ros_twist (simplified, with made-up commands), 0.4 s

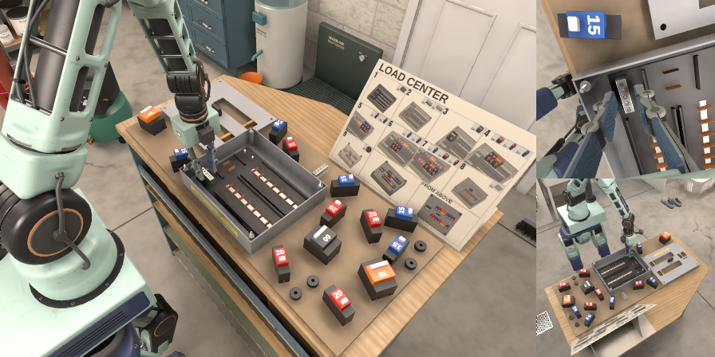R 381 174 66, 1 0 -100, 100 -1 1, 27. Base. Camera 80 -432 774, 43 50 -75, 75 -66 -1

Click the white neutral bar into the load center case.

twist: {linear: {x: 0.078, y: -0.055, z: 0.163}, angular: {x: 0.01, y: 0.00, z: -0.37}}
gripper: {position: 0.032}
cmd_vel: {linear: {x: 0.000, y: 0.000}, angular: {z: 0.000}}
